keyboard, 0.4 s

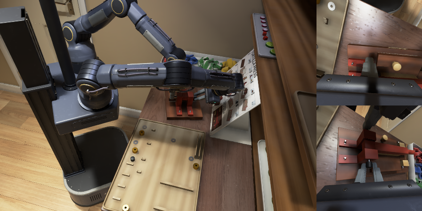R 220 748 834, -56 73 40, -4 -50 87, 17. L 94 749 832, 0 100 0, -4 0 100, 0. Base. Camera 1601, 2 70 71, 100 -3 0

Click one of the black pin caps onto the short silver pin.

R> d3 x17 L> a1
